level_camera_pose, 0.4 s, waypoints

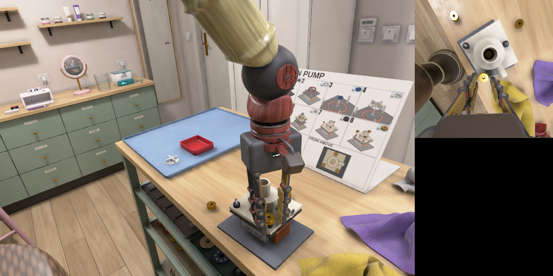R 85 366 404, 1 100 1, 97 -1 23, 32. Camera 466, -4 42 91, 99 11 0
R521592351501600501597499523032

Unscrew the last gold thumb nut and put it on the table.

R519592351501600501582500442018
